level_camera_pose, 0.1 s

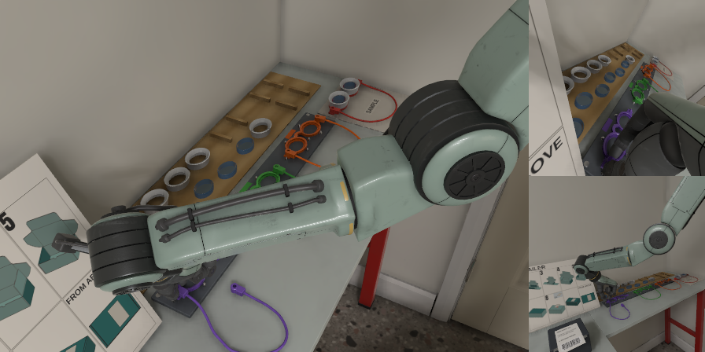R -130 639 483, -10 99 5, 42 0 91, 0, tips 20 43 149, 21 70 150, 8 54 76, -14 52 67. Base. Camera 1428, 0 66 75, 100 0 0
R467660371490599505542500591000t500500500i500500500m500500500r500500500 B500500500

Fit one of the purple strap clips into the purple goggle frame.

R468661371490599505542500591000t501508498i502492497
